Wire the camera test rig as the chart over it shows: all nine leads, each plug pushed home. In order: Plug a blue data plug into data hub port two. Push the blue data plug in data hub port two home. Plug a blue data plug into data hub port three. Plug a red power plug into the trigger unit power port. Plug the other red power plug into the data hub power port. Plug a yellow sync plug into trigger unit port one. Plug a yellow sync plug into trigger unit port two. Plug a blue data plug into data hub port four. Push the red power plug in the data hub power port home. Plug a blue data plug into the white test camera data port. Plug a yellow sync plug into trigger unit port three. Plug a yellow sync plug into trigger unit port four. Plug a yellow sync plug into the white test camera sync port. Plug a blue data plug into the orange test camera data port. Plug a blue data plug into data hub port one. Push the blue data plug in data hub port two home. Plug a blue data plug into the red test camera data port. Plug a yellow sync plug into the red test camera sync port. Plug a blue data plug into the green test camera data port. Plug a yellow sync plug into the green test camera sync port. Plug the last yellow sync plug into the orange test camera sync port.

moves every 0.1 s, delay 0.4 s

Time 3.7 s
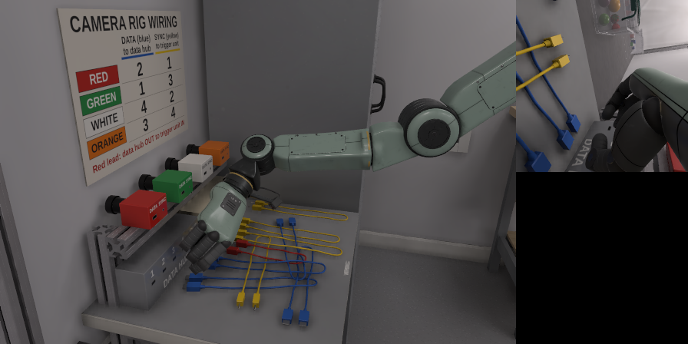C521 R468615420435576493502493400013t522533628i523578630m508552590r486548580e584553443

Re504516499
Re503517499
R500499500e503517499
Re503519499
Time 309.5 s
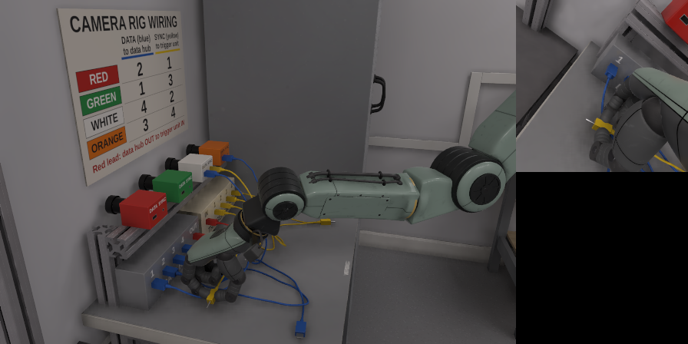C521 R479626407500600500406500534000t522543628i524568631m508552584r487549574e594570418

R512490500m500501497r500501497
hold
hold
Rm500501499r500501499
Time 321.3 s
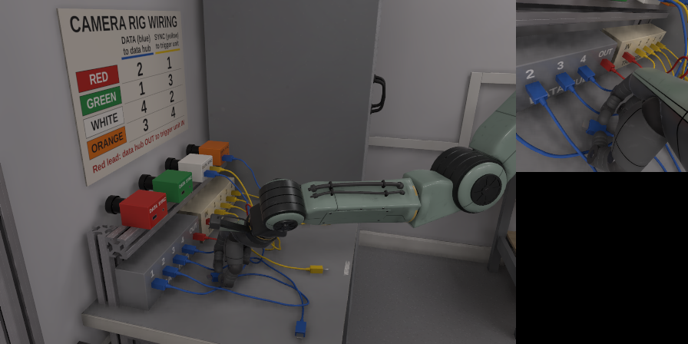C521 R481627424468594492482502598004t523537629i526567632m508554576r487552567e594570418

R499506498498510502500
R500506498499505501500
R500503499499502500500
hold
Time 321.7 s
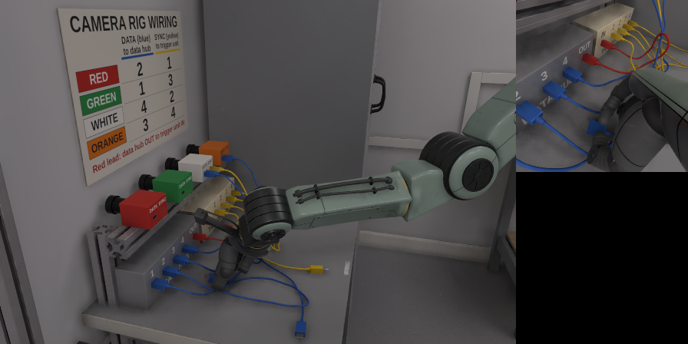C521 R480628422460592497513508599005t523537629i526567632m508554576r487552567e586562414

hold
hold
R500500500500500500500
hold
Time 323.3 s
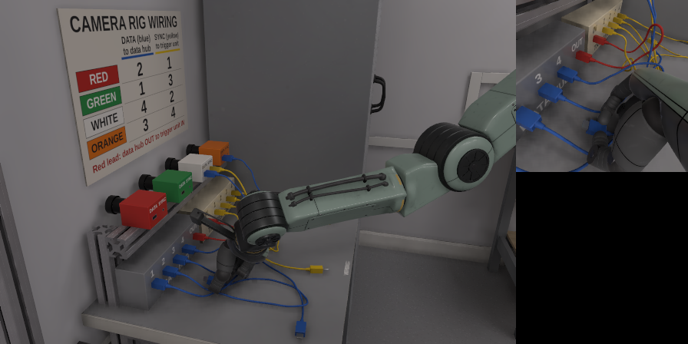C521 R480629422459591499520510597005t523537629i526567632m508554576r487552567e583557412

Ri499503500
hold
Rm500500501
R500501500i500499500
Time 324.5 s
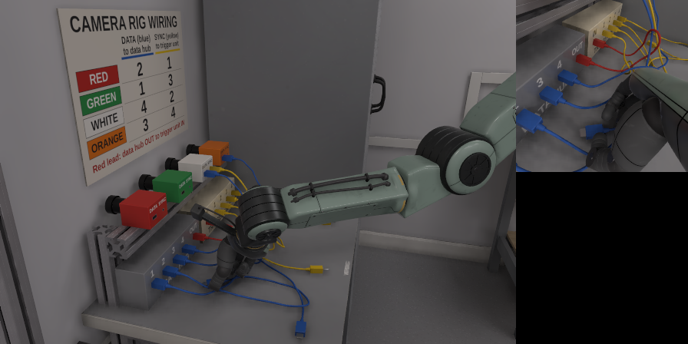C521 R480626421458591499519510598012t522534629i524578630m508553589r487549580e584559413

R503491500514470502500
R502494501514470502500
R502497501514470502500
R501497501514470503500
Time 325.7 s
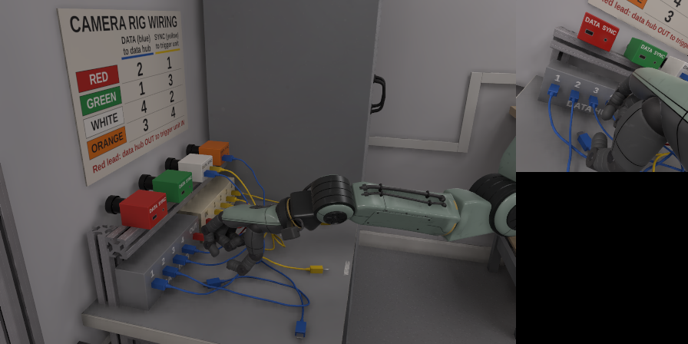C521 R482616421457590498420463548012t522534629i524578630m508553589r487549580e617586425

R500500501508482502500
R499500501508482501500
R499500501508482501500
R500499501508482501500
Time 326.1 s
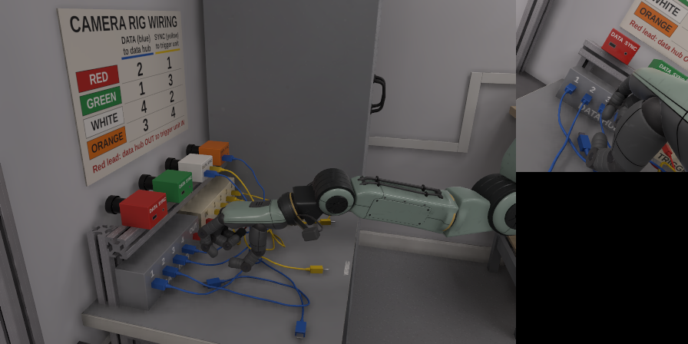C521 R482616421456590497411457515012t522534629i524578630m508553589r487549580e620587429

R500499501508482501500
R499499501509481501500
R499499501510480501500
R499499501510479502500
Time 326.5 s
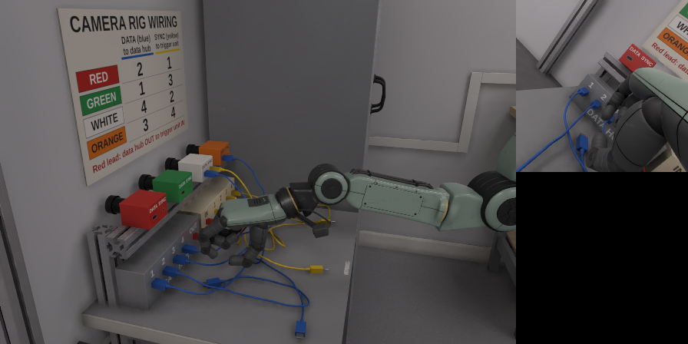C521 R482615421455589496412455484012t522534629i524578630m508553589r487549580e620587432

R499500501511476501500
R499500501512475501500
R498500501514473502500
R497500502515471502500
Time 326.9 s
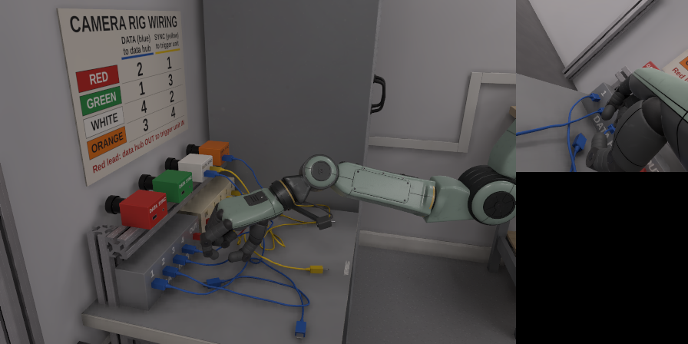C521 R482615422454589496423458452012t522534629i524578630m508553589r487549580e616585436

R496501502515471501500
R495502502515471501500
R494503502515471501500
R494503502514473501500
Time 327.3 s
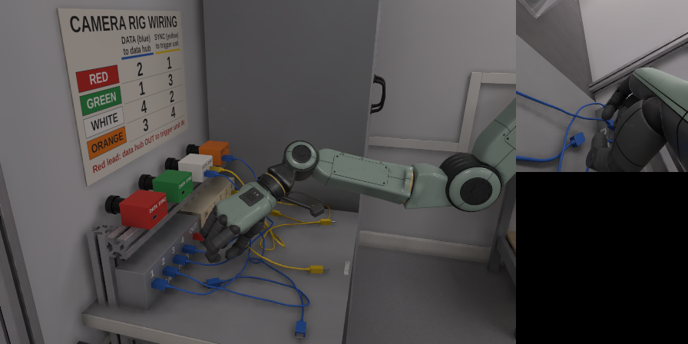C521 R481615422452587496451469419012t522534629i524578630m508553589r487549580e607580440

R497501501508484500500
hold
hold
hold
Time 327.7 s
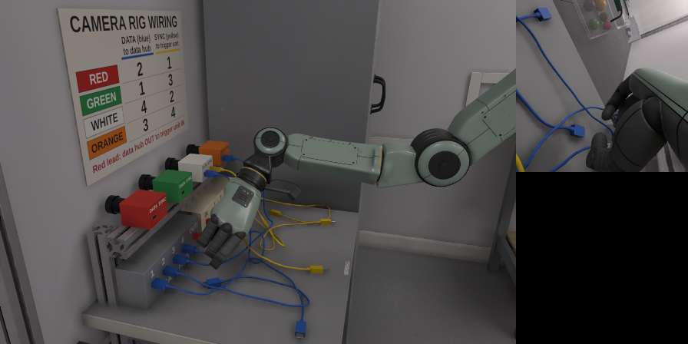C521 R479616423451587494493489401012t522534629i524578630m508553589r487549580e591568443

R500504497500496505500
R500509493499491509500
R501511492499489509500
R501510493499490509500
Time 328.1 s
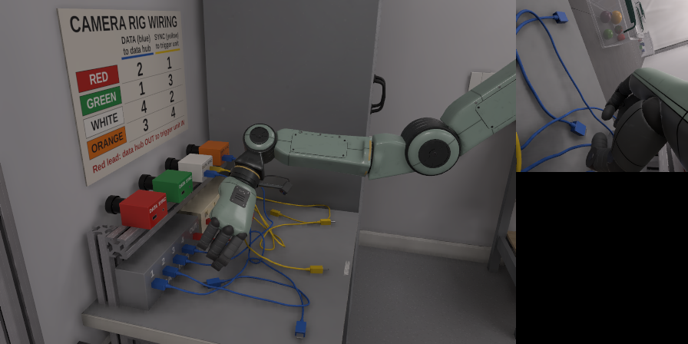C521 R478616423452587494502494400012t522534629i524578630m508553589r487549580e586563444

R500513498499494506500
R499516503
R499515505
R499513505
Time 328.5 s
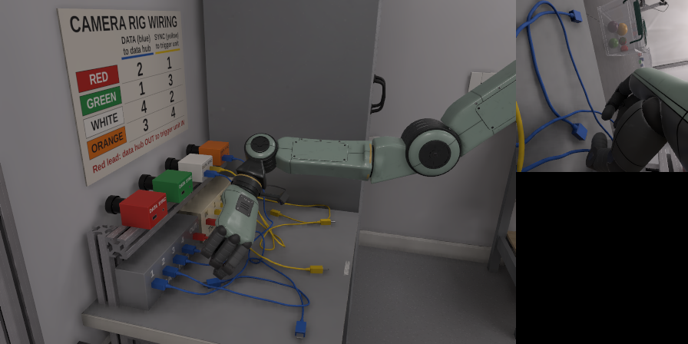C521 R478619420443581486516494401012t522534629i524578630m508553589r487549580e586563444

R500512503
R501510501
R501506500
hold
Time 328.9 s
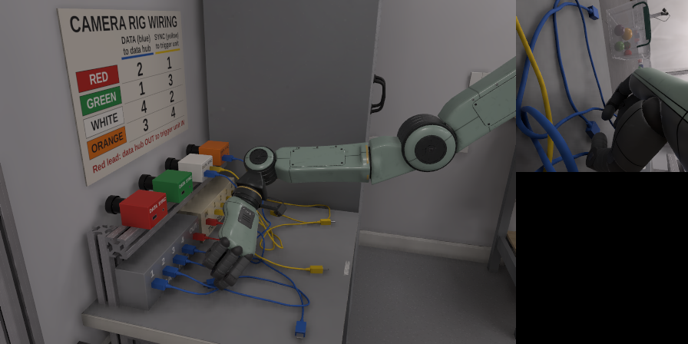C521 R478626420441579483519493402012t522534629i524578630m508553589r487549580e585561445

Rt501500500
hold
Rt501501500i500498500
Rt501504501i500495500
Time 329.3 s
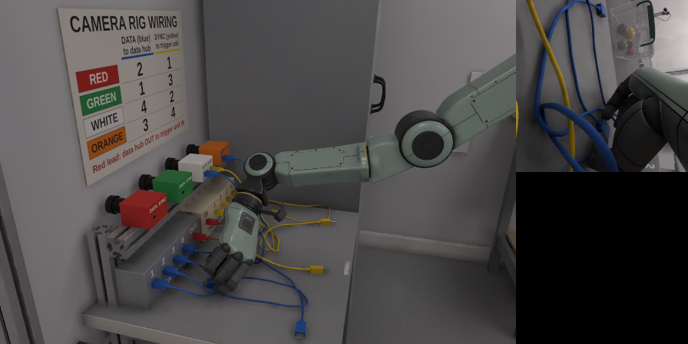C521 R478629421440578483519494402011t521535628i524578630m508553589r487549580e583559446

hold
Ri501495500
Rt501502500i501495500
Ri501495500
Rt501497500i500499500
Rt501502499i501496498m500500499r500500499
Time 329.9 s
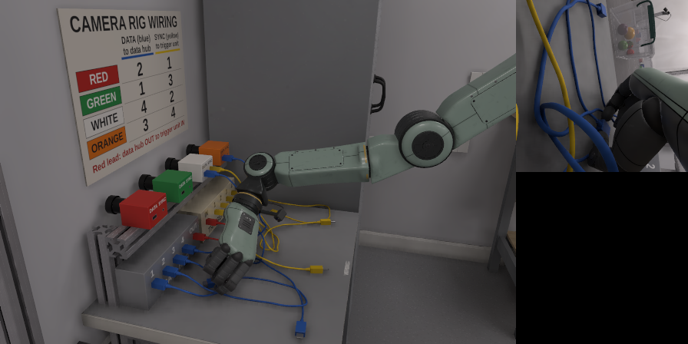C521 R478629421440579483519494402007t521538628i524575631m508553589r487549580e583559446

Rt501507497i501492496m500500496r500500496
Rt502511496i502489495
Rm500500496r500500496
Rt501509497m500500496r500500497
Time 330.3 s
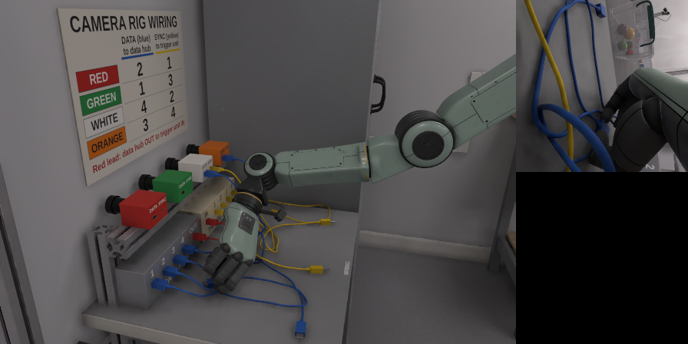C521 R478628421440579483519493402005t522538629i524572631m508553589r487549580e583559446

Rm500500496r500500497
Rm500500496r500500497
Ri502489495m500500496r500501497
R500502501
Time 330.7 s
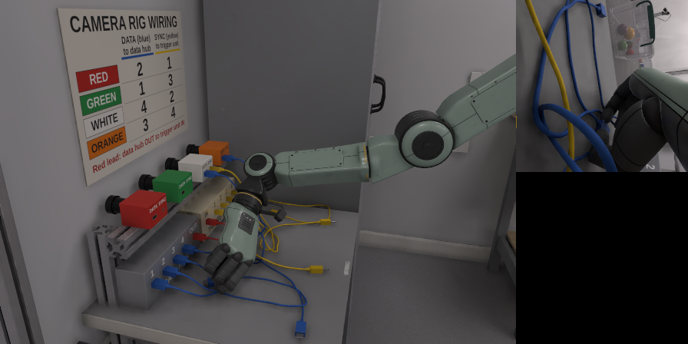C521 R478629421440579483519493402003t522540628i524571630m508553585r487549576e583559446

R500498501t501509496m500500497r500501497
R500492500m500501497r500501497
R500485499500501500500t501508497i501490495
R501480498500503500500t500505498i500493497m500501498r500501498
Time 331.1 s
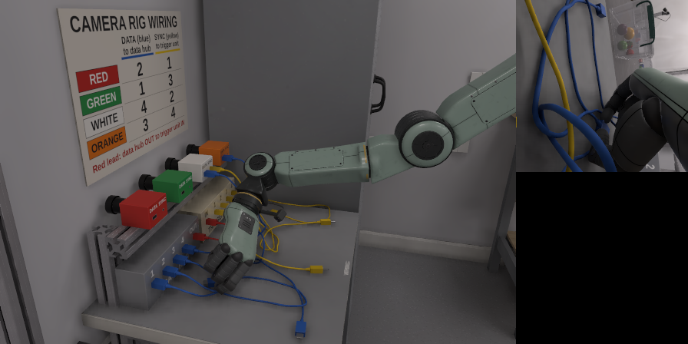C521 R478629421440579483519493402003t522540628i525571631m508553580r487549572e583559446

R502478496500507500500t500504499i500494498r500502499
R502477495500511500500t500505498i501493497
R501476493500514500500t501506498
R501474491500515501500t501507497i502491495
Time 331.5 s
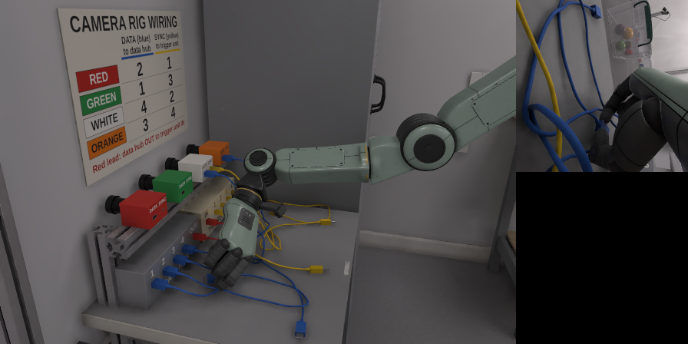C521 R477625421441579484518494402003t522540628i525571631m508554577r487550568e585561445

R500472490499514501500t501508497
R498472490499513501500t501507497i502492496
R496473490500512502500t501504498i501494497
R496474490500511502500
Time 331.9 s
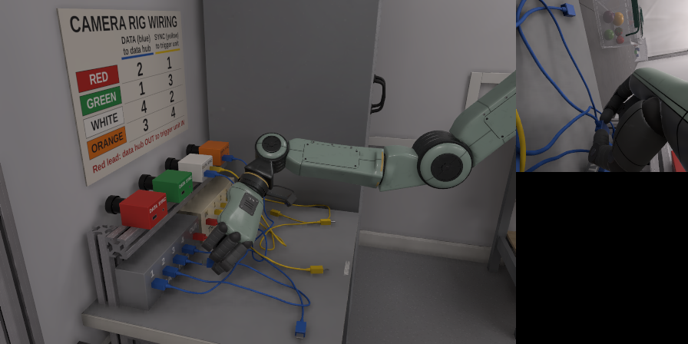C521 R478615419439579493503494400004t522540628i524571631m508554576r487552567e593570442

R498482493500508501500
R499492497i501495497
hold
hold
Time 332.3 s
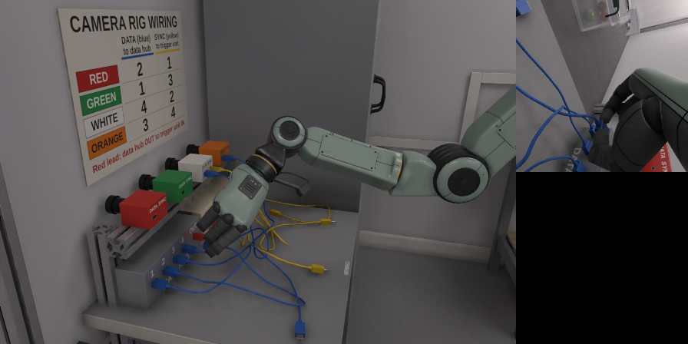C521 R477603415438578506482493402004t522540628i525570631m508554576r487552567e598575437

hold
hold
hold
hold
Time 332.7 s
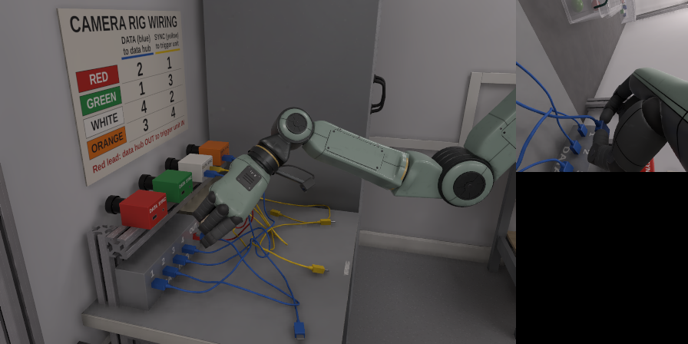C521 R477598414438578510475493403004t523539628i524570631m508554576r487552567e599575435

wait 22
R493485493498502497500
R486472487497503495500
R482473489497503495500t500506498i501494497
R479483494498502496500t500505499i501495498
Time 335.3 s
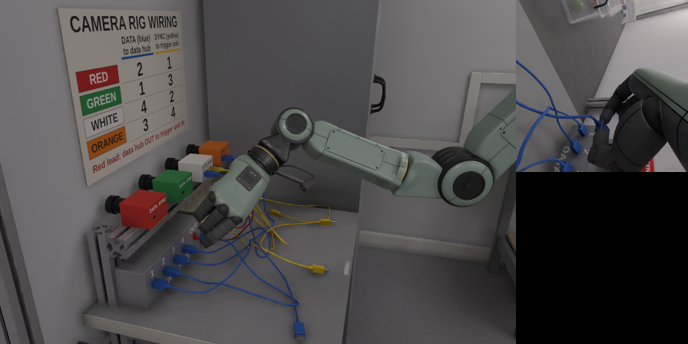C521 R477598414438578510476493403004t523539628i525570631m508554576r487552567e599575435

R477492500499501498500
R477499505t501506498i501494497
R481502506t501507497i501493496
R486502505t501508497i501492496
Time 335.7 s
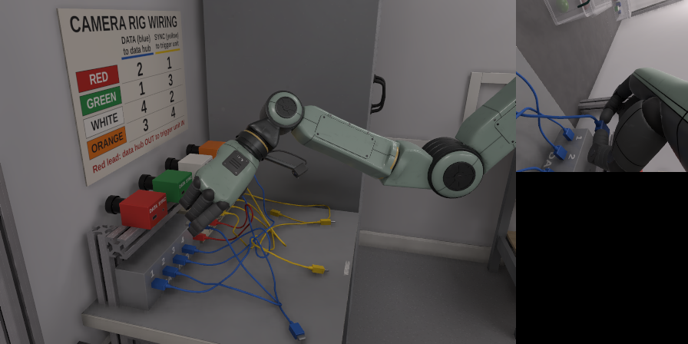C521 R472589410443581509472491405004t523539628i525570631m508554576r487552567e591569434

R492501503t501509496i501491495
R498500501t501508497i501492496
Rt500507497i501493496
Rt500505499i501495498
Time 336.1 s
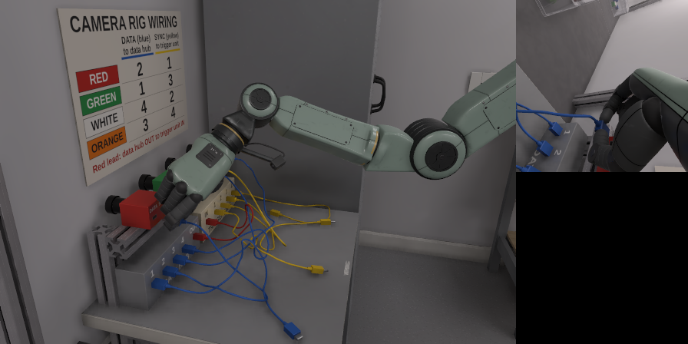C521 R462588411444583509471491405004t522539628i525570631m508554576r487552567e583560434

hold
Rt501505498
hold
hold
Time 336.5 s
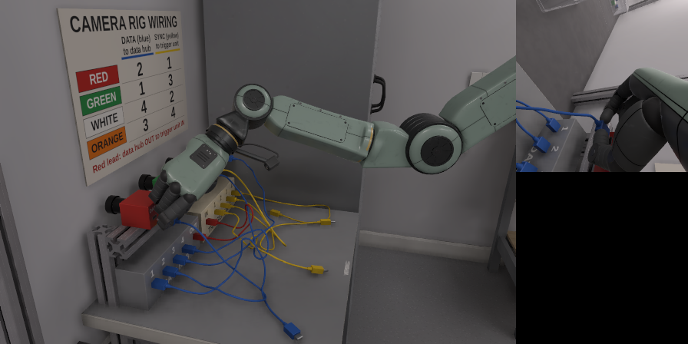C521 R460588412444582509471491405004t522539628i524570631m508554576r487552567e581558435

hold
hold
hold
R498500501499500500500
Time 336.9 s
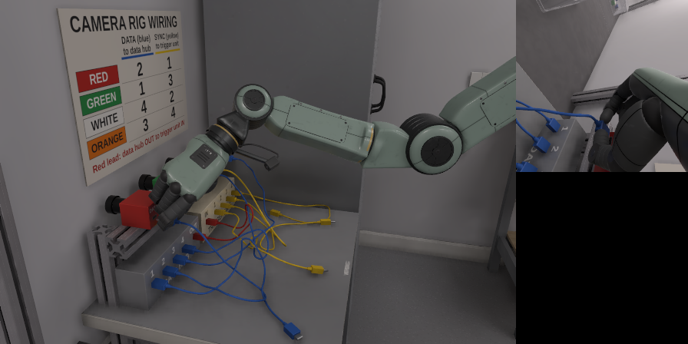C521 R460588411444582509471491405004t522539628i524571631m508554576r487552567e581558435

R497499502
R496499502499500500500
R495499501
R495499502
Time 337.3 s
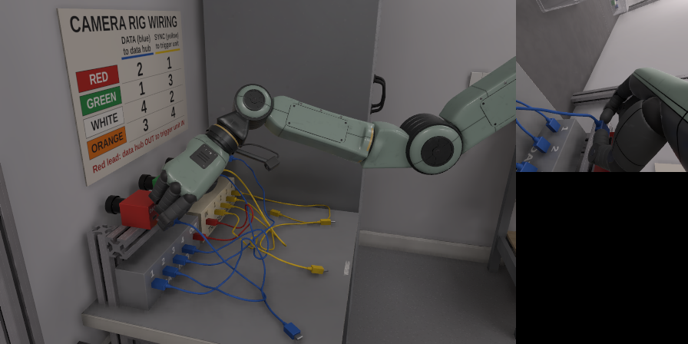C521 R460588411444582509471491405004t522540628i524571631m508554576r487552567e581558435

R496499502
Rt500505498i501494497
Rt500506498i501493497
R498501501t500507497i502492496
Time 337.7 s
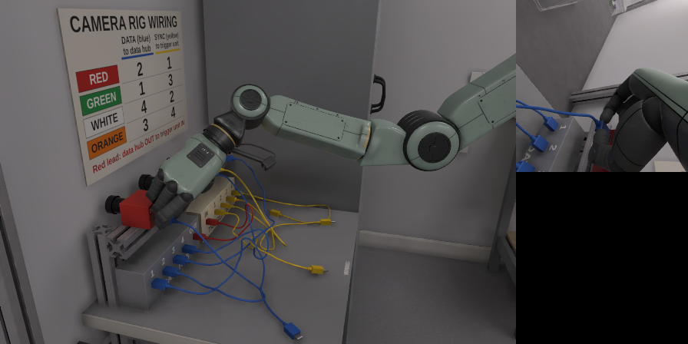C521 R458588412444583508471489405004t523540628i524571631m508554576r487552567e580556435

Rt500508497i502491496
Rt500509496i502490495
Rt500510496i501489495
hold
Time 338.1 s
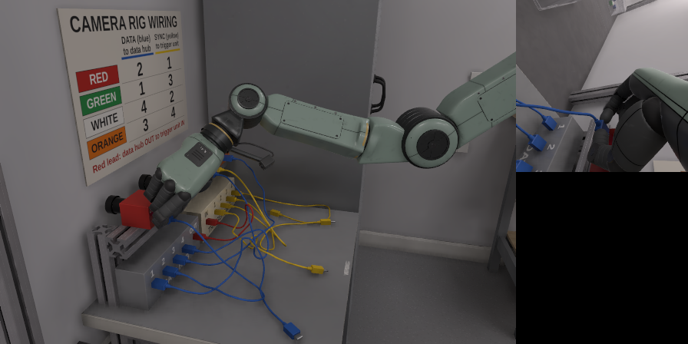C521 R457588412444583508471489405004t523539628i524571631m508554576r487552567e579555435

R499500501498501499500
R499499501495501498500i502489494
R498499501496500498500
R497499502497500499500
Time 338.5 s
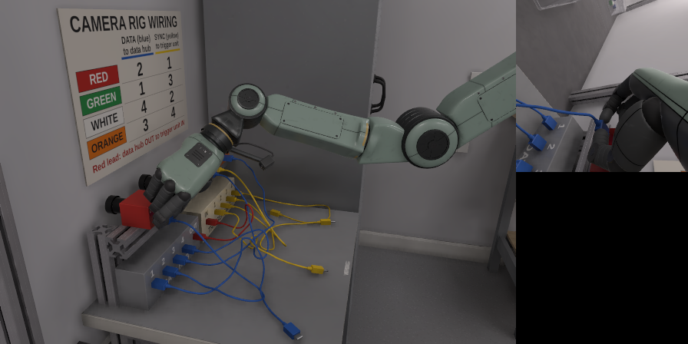C521 R457588412444582508471489405003t523540628i525570631m508554576r487552567e579555435

R497500502
R496500502498500501500
hold
hold
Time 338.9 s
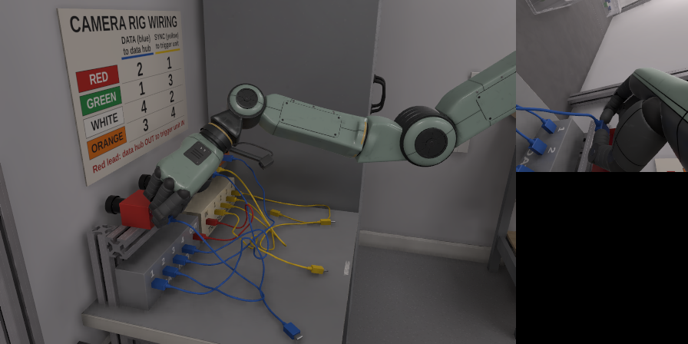C521 R457588412446584505470486406003t523539628i524570631m508554576r487552567e578555436

hold
hold
R498501501502499501500
R500501500504498501500
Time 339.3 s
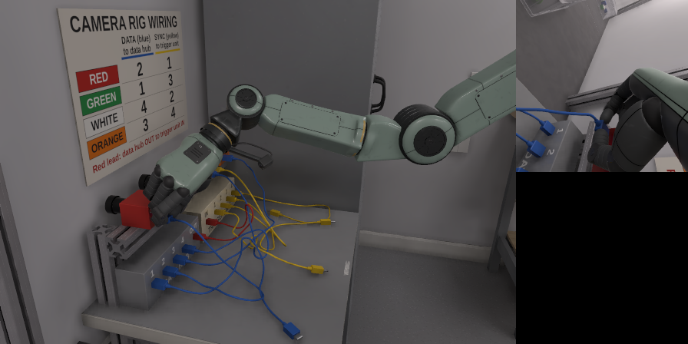C521 R457588412446584502470483406004t523539628i524570631m508554576r487552567e578554437

R499501500503499500500
R498500501502500500500
R497500501502500500500
R496500501502500499500
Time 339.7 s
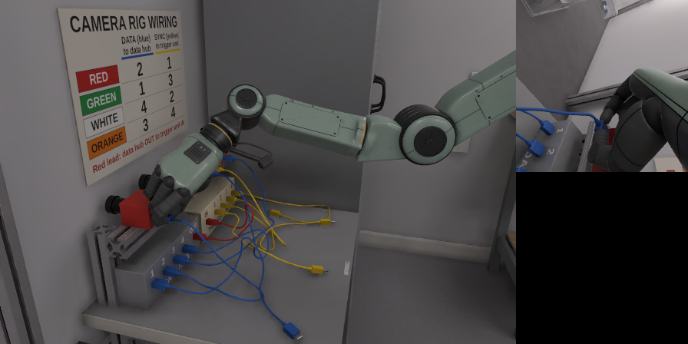C521 R457588412445583503471484406004t523539628i524570631m508554576r487552567e578555437

R496500502
hold
hold
R499500501
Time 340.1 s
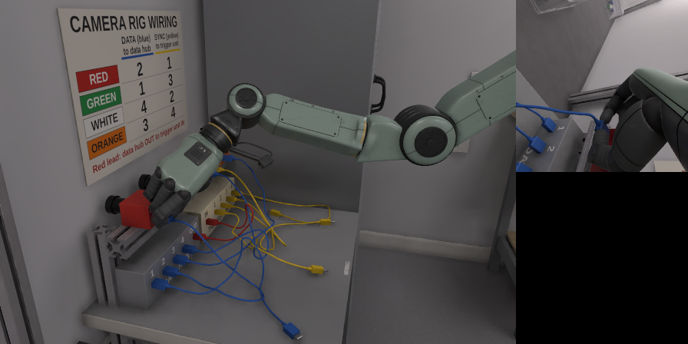C521 R457588412445583505472488405004t523539628i524570631m508554576r487552567e578554436

R501500500
R503501499
R504500498
R503499499t500509496i502491495
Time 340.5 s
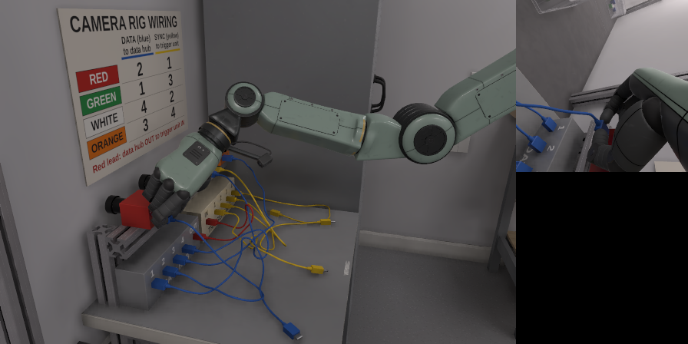C521 R457588412445584506472489405004t523539628i524570631m508554576r487552567e578554436

Rt500506498i501494497
Rt500505498i501495497
hold
R501500500
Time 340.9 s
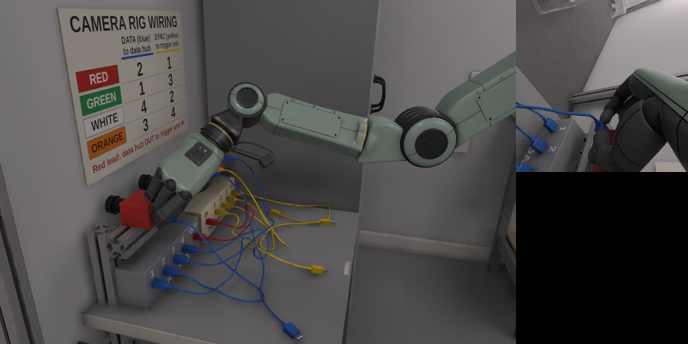C521 R458588412445583506472489405004t522539628i524570631m508554576r487552567e579555436

hold
R501501501
R499500501
R496500502
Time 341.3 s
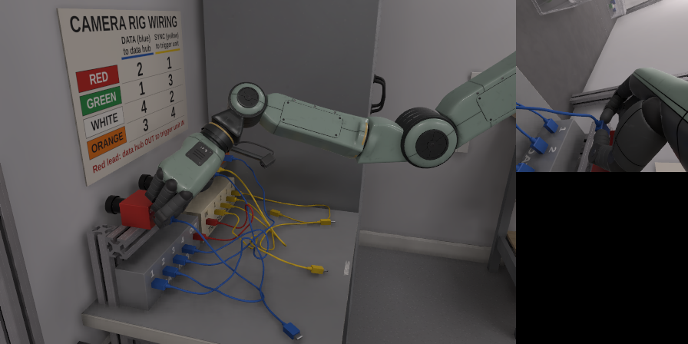C521 R458588412445584506472489405004t522539628i524571631m508554576r487552567e579555436

R495500502
R496500501
R497499501t500506498i501494497
Rt500507498i502493497
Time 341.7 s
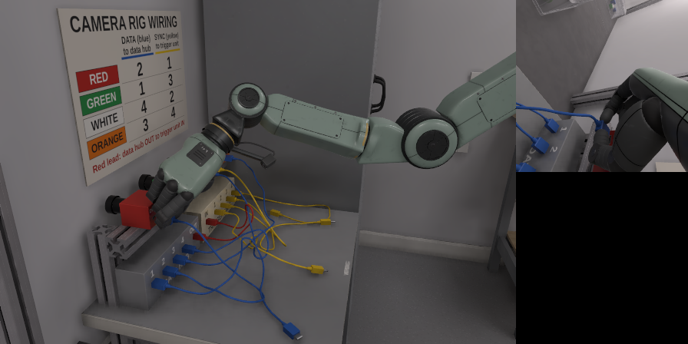C521 R459588412445584506472489405004t522539628i524571631m508554576r487552567e579556436

Rt500508497i502492496
Rt500509497i502491496
Rt500513495i501488494m500500501r500499500
Rt501520490i503481489r500499501
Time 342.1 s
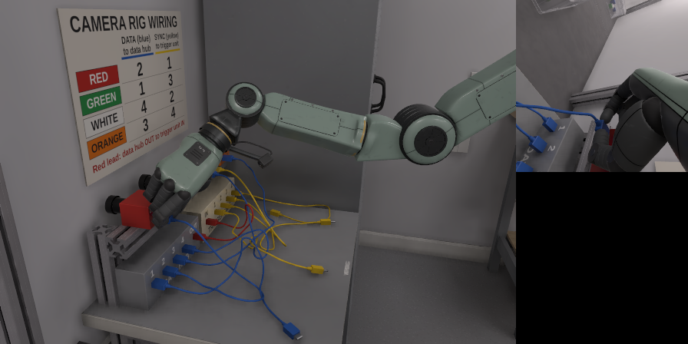C521 R457588412445584506472489405004t523539628i524570631m508554576r487552567e578554436

Rt502524486i504477485
R497501502500500501500t503525486
R495501502499500501500i505476485m500500499r500500499
R494500502499500501500
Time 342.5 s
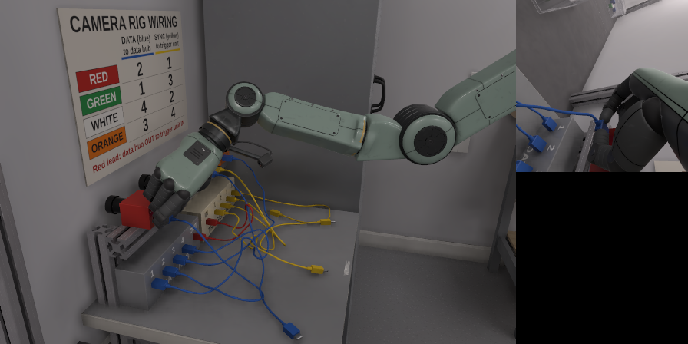C521 R457588412445583506472489405004t523539628i525570631m508554576r487552567e578554436

R492500503
R491501504
R490500505
R488501505
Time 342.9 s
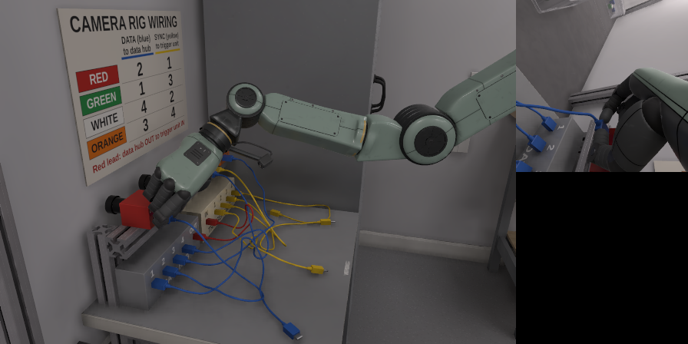C521 R457588412445583506472488405003t523540628i525570631m508554576r487551568e578554436

R489501505
hold
hold
R495501502t501519491i504481489
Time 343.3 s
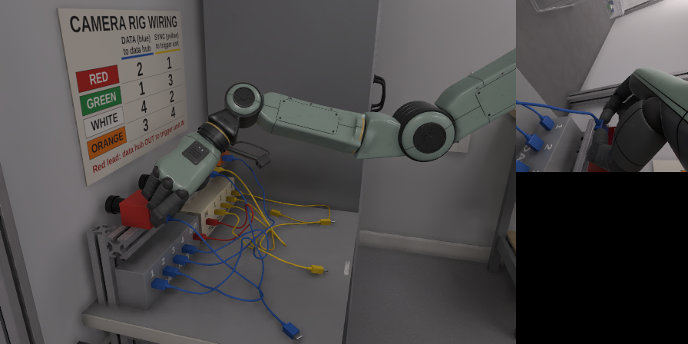C521 R456588413444583505472487405003t524540628i525570631m508554576r487551567e577552436

R499501500t500507497i501493497
R500501500t501500500i501500500
R501501500t500499500i500501500
Rt500499500i500501500
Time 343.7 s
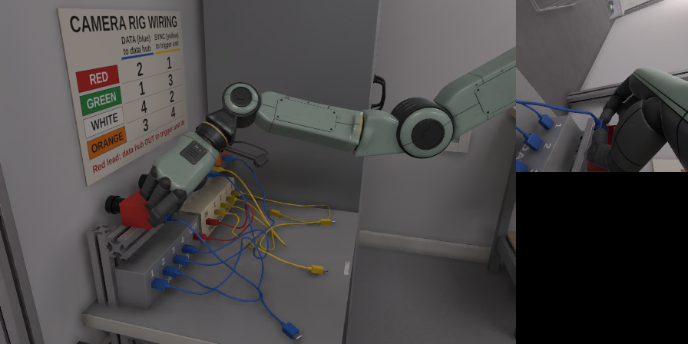C521 R455588413444583505473487405003t524539628i525570631m508554576r487551567e576551437

R501499500t500499500i500501500
R502495501t500497500i500503500
R505490500t500493502i499507499m500499504r500499504
R512487499t499495500m500499507r500497507
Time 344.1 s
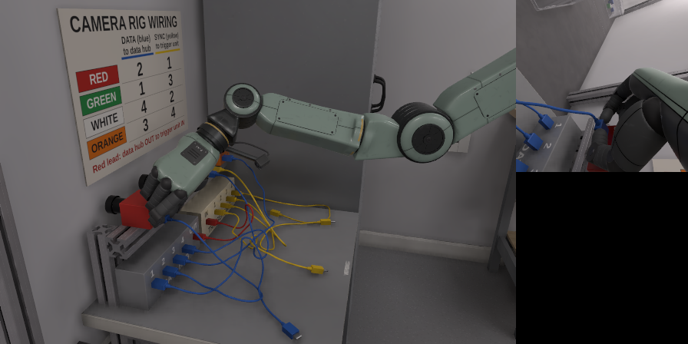C521 R456588413444583505472487405005t524539628i525571631m508554576r487551567e577553436

R521487498499500499500t499499500i499503499m500500507r500498509
R531492498499500497500t499502499m500500507r500499507
R540500499499501495500t499503500m500500507r500500505
R546507501497501492500m500499506r500500503
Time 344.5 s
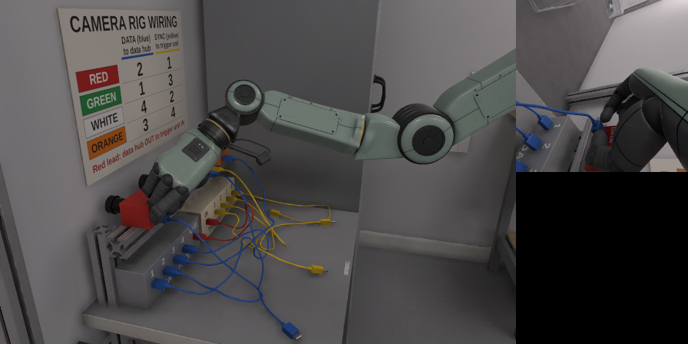C521 R457585413444583505472487405010t524535629i524575631m508554576r487551568e578554436

R547511505496501489500r500500502
R539516513496501487500
R530519519496501484500
R527522523495501482500
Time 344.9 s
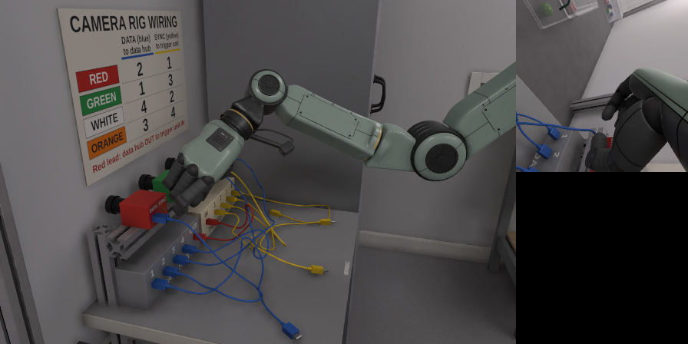C521 R470582412447585505471487405012t523534628i523578630m508553586r487549577e586564436

R530523524495501482500
R537522523495502482500
R542521520495502482500
R545522519496502482500
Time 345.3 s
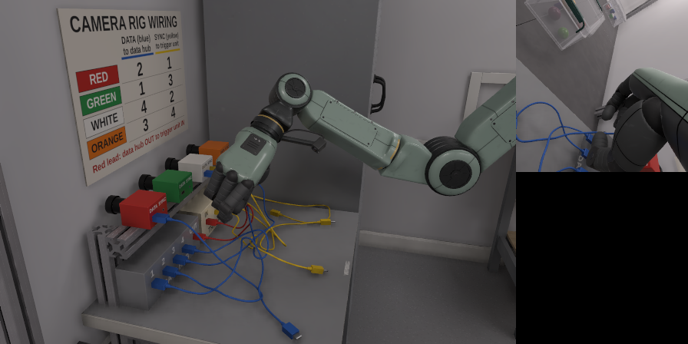C521 R488589417463593500467487406010t522535629i523578630m508552589r487549579e594571439

R545522518496502482500
R543523517496501482500
R539524515496501483500
R528526511496501485500
